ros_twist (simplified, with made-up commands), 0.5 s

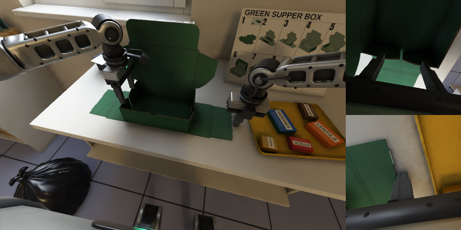R 453 -164 12, 0 0 -100, -6 -100 0, 0. L 475 244 81, 0 0 -100, -100 6 0, 74. Base. Camera 112 12 429, 63 11 -77, 17 -99 0

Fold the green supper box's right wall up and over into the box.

right_twist: {linear: {x: 0.000, y: 0.016, z: 0.037}, angular: {x: 0.00, y: 0.00, z: 0.00}}
right_gripper: {position: 0.000}
left_twist: {linear: {x: 0.000, y: 0.001, z: 0.000}, angular: {x: -0.01, y: -0.01, z: -0.01}}
left_gripper: {position: 0.074}
cmd_vel: {linear: {x: 0.000, y: 0.000}, angular: {z: 0.000}}
